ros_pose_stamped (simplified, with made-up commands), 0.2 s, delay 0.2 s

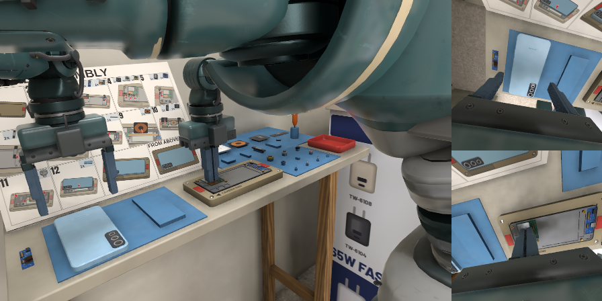R 370 87 29, 0 0 -100, 1 -100 0, 2. L 361 341 74, 0 0 -100, 1 -100 0, 92. Base. Camera -116 395 271, 77 -56 -31, -60 -80 -6
right_pose: {position: {x: 0.3703, y: 0.0865, z: 0.0290}, orientation: {x: -1.000, y: -0.006, z: -0.002, w: 0.000}}
right_gripper: {position: 0.0023}
left_pose: {position: {x: 0.3614, y: 0.3406, z: 0.0740}, orientation: {x: -1.000, y: -0.003, z: -0.001, w: 0.002}}
left_gripper: {position: 0.0915}
base: {forward: 0.0000, left: 0.0000, turn_left: 0.000}

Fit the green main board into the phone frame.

right_pose: {position: {x: 0.3703, y: 0.0850, z: 0.0326}, orientation: {x: -1.000, y: -0.006, z: -0.002, w: 0.000}}
right_gripper: {position: 0.0223}
left_pose: {position: {x: 0.3617, y: 0.3407, z: 0.0739}, orientation: {x: -1.000, y: -0.003, z: -0.001, w: 0.002}}
